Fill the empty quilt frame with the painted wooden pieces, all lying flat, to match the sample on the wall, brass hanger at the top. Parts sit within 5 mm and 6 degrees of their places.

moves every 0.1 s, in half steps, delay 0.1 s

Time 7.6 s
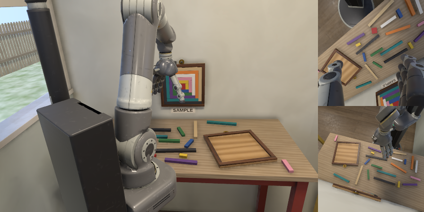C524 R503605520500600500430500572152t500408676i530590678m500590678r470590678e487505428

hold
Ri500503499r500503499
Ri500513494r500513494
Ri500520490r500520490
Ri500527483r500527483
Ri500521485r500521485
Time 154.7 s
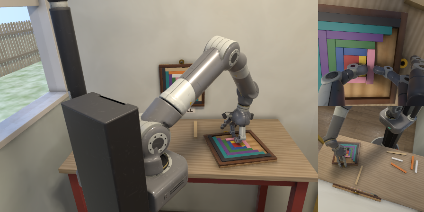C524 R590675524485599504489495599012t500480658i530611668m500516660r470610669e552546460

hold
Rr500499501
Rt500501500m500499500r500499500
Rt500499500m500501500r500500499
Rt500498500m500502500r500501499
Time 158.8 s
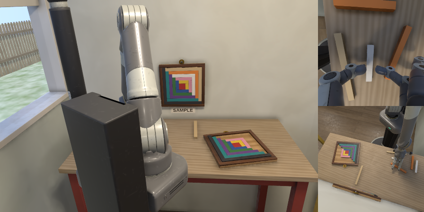C524 R450673509488599510515491598021t500476658i530618663m500521660r470625657e476515464

Ri500503497
R500502500
R502514501i500505496
R502528501
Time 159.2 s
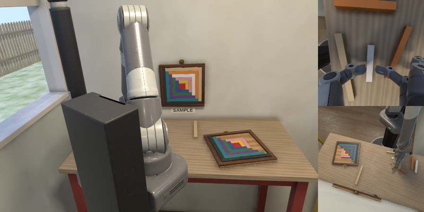C524 R450674509488599511515491598021t500476658i530616665m500521660r470625657e477515464

R499530502i500506495
R500522500i500505496
R500510500502500501500i500505496
hold
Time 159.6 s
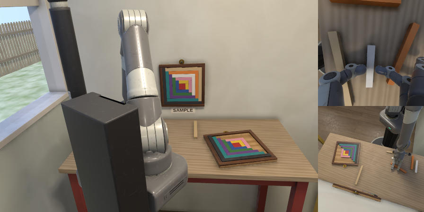C524 R450679509488599510515492598021t500476658i530622659m500521660r470625657e476519469

hold
Rt500504500m500497500
Rt500505500m500495500
Rt500505500m500495500
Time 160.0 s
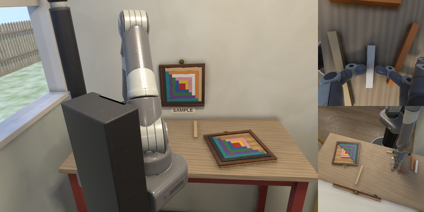C524 R450679509487599511515491598018t500478658i530623659m500519660r470625657e476519470

Rt500504500m500495500
Rt500499500m500499500
Rt500500499i500500499m500496498r500498502
R501500498i500496503m500496497r500494505
R501494498t500502499i500495504m500495498r500493506
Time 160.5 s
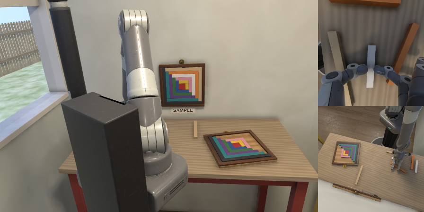C524 R450679509487599511515491598013t500480658i530622659m500516660r470624657e476519470

R500484500i500497502m500496499r500493506
R500476500t500503499i500499500m500497499r500493506
R501472498i500501499r500495504
R503470499500502500500m500496498r500498501
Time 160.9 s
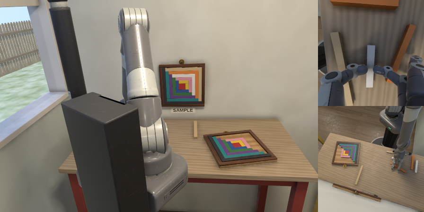C524 R450676509487599511515491598012t500480658i530611668m500515660r470616664e477517467

R507470500
R528470502500508500500i500504497r500499500
R549472502500516500500r500496503
R575480503497522501500r500494504
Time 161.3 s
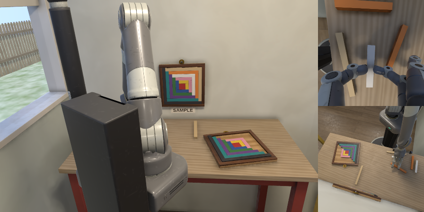C524 R453670509488599512519491598012t500480658i530610669m500515660r470613666e479513460

R599490504497524501500
R611496508500526500500
R615498505500526500500
R616500504498526499500r500498501
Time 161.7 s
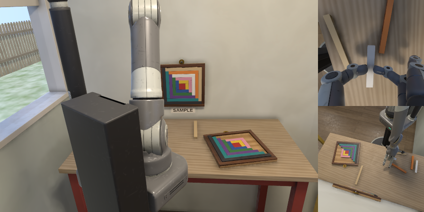C524 R473667510489599513536492593012t500480658i530610669m500515660r470607670e489511456

R615502505498526499500
R614500507500526500500
R615500505500528500500
R616500504498528499500
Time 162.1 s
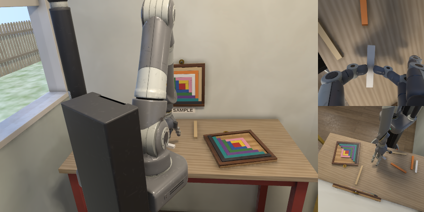C524 R499667511492599514553492584012t500480658i530610669m500515660r470606671e500511455

R616500506498526499500
R615500505498526499500
R616500504500526500500
R615500505500526500500
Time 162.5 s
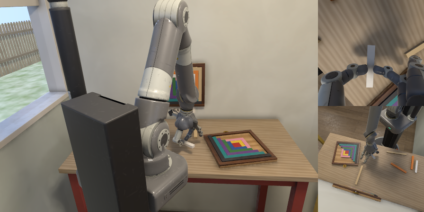C524 R524667511494599515570494571012t500480658i530610669m500515660r470605671e510513455

R615500505501526498500
R615500505499526497500
R615498505498528499500
R615498505500528500500
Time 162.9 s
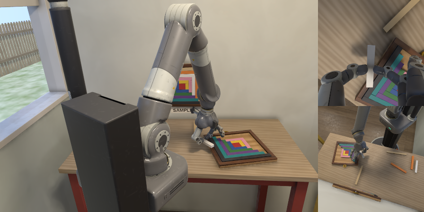C524 R550667512497599515583494556012t500480658i530610669m500515660r470605671e519517456

R615500505500526500500
R615500505500526500500
R616500506501526498500
R612502506501526498500
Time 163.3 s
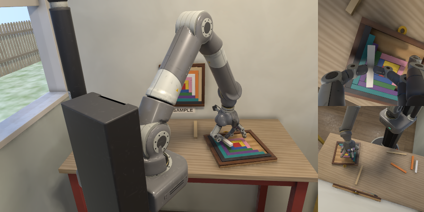C524 R575667513499599515593495538012t500480658i530610669m500515660r470605671e529524458

R609504504501526498500
R593508505501524498500
R576512506500522500500
R551510503501514498500
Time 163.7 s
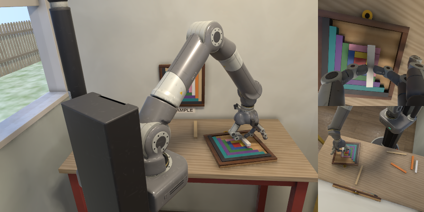C524 R599668514502599515598495519012t500480658i530610669m500515660r470605671e538533462

R530506501501508498500
R512502501501504498500
R504500501
R500500500
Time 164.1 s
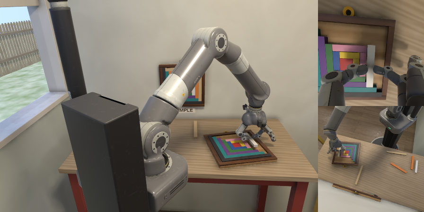C524 R607670514503599515599495511012t500480658i530610669m500515660r470605671e542537463

hold
hold
R500508500
R500518500500502500500
R502524501
